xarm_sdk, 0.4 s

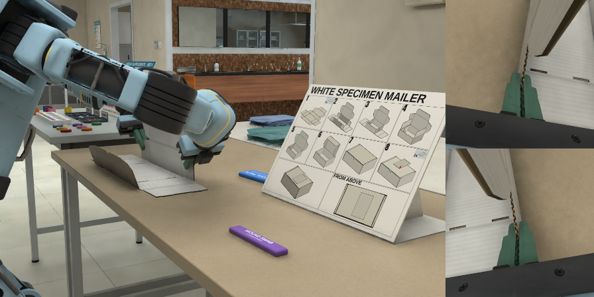R 480 -167 47, 7 76 -64, 100 -6 4, 2. L 499 157 51, -1 -76 -65, -100 5 -5, 2. Base. Camera -199 -1355 331, 54 82 -17, 83 -55 0
right.set_servo_cartesian([480.4, -166.7, 47.3, 176.7, -49.9, 88.8])
right.set_gripper_position(16)
left.set_servo_cartesian([498.8, 156.8, 51.0, -176.0, -49.0, -96.0])
left.set_gripper_position(16)
base.move(0.0, 0.0, 0.0)

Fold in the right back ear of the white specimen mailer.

right.set_servo_cartesian([472.5, -166.7, 46.5, 161.3, -48.4, 100.8])
right.set_gripper_position(2)
left.set_servo_cartesian([491.1, 157.9, 46.3, -160.1, -47.3, -108.3])
left.set_gripper_position(0)
